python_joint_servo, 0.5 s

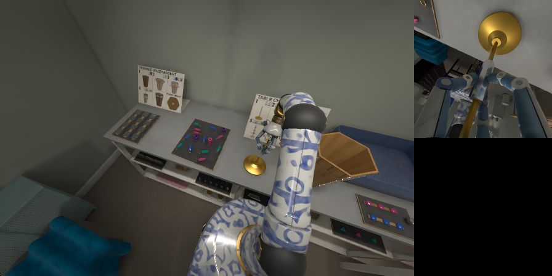R joints -8 48 -13 75 14 91 91, 491 33 998, -54 11 -84, -15 -99 -3, 24, tips 0 -20 146, 16 10 145, -18 11 147. Torso joints 592. Base. Head 20 52. Camera 11 176 1609, 58 21 -79, 34 -94 0
arm.servo_j([-0.144, 0.840, -0.220, 1.310, 0.241, 1.587, 1.589])
arm.gripper.move(0.024)
arm.move_thumb(0.000, -0.020, 0.146)
arm.move_index(0.016, 0.010, 0.145)
arm.move_middle(-0.018, 0.011, 0.147)
torso.move(0.592)
base.move(0.000, 0.000, 0.000)
head.move(0.348, 0.908)

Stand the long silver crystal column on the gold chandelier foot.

arm.servo_j([-0.139, 0.972, -0.208, 1.328, 0.263, 1.441, 1.568])
arm.gripper.move(0.008)
arm.move_thumb(0.000, -0.017, 0.145)
arm.move_index(0.012, 0.008, 0.144)
arm.move_middle(-0.010, 0.006, 0.143)
